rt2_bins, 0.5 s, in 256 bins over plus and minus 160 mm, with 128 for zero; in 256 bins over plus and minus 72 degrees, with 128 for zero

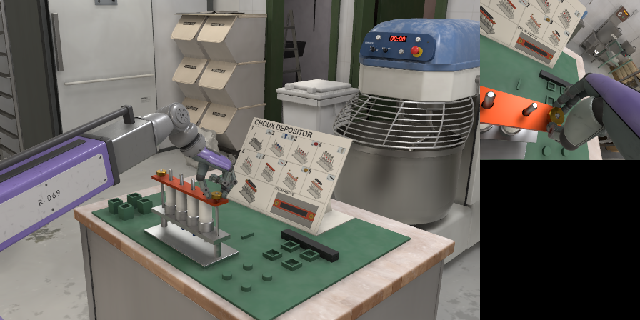R 715 120 1097, -1 0 -100, 92 -38 -1, 22, tips 16 29 121, 24 67 123, 6 66 122, -8 28 68, -17 30 59. Base. Camera -35 -784 1550, 65 70 -30, 74 -68 0

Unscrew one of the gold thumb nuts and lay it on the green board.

0 128 127 128 128 128 231 235 128 128 128 128 128 128 128 128 128 128 128 127 128 129 127 128 128 128
